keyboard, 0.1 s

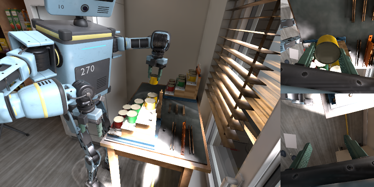R -214 443 469, 0 100 1, 96 0 -28, 77. L 87 292 771, -8 100 2, 80 8 -59, 53. Base. Camera 551, 1 46 89, 100 -2 0

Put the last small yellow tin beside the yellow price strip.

L> a5 r7 s27 e2 x10
